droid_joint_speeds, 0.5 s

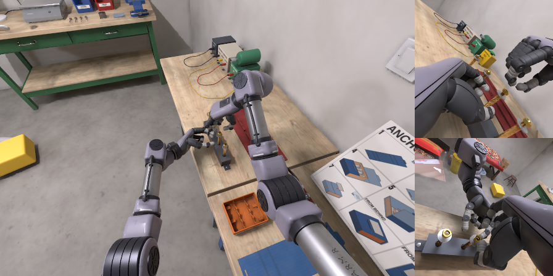R joints 58 2 64 38 -106 -58, 664 -190 925, 0 0 -100, 31 95 0, 12, tips 16 27 108, 23 66 109, 5 43 74, -11 40 66, -27 38 59. L joints 50 -17 39 70 -54 0, 666 -158 876, -25 -96 -16, -97 25 0, 29, tips 15 -25 124, 23 -70 125, 5 -69 125, -11 -40 66, -27 -38 59. Torso joints 350. Base. Head -16 52. Camera 233 -20 1457, 60 -17 -78, -27 -96 0

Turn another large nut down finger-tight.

[-0.01, 0.00, -0.10, 0.00, 0.06, -0.11, 0.87, 0.000, 0.000, 0.000, 0.000, 0.000, 0.000, 0.000, 0.000, 0.000, 0.000, 0.000, 0.000, 0.000, 0.000, 0.000, 0.06, -0.05, -0.15, 0.03, 0.08, -0.09, 0.88, 0.003, -0.026, -0.007, -0.003, 0.014, -0.003, 0.000, 0.012, -0.005, 0.000, 0.000, -0.005, 0.001, 0.000, -0.006, 0.000, -0.001, 0.000, 0.000, 0.00, 0.00]
